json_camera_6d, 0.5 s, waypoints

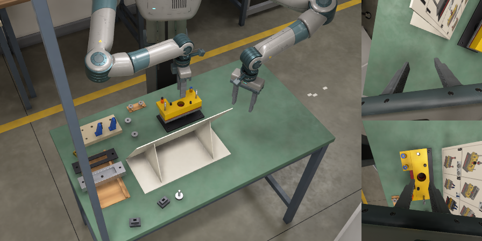R 3 -130 1839, -2 64 76, 24 74 -62, 38. L 263 -67 1782, -2 64 76, -85 -42 33, 68. Base. Camera 1506, 2 -64 -77
{"right": {"position": [0.003, -0.130, 1.839], "rotation": [0.971, -0.171, 0.167, 0.238, 0.745, -0.623], "gripper": 0.038}, "left": {"position": [0.263, -0.067, 1.782], "rotation": [-0.529, 0.641, -0.556, -0.848, -0.416, 0.328], "gripper": 0.068}, "base": [0.000, 0.000, 0.000]}

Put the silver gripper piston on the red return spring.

{"right": {"position": [0.004, -0.132, 1.837], "rotation": [0.971, -0.169, 0.167, 0.237, 0.746, -0.622], "gripper": 0.038}, "left": {"position": [0.264, -0.067, 1.782], "rotation": [-0.529, 0.641, -0.556, -0.848, -0.416, 0.328], "gripper": 0.068}, "base": [0.000, -0.004, 0.008]}
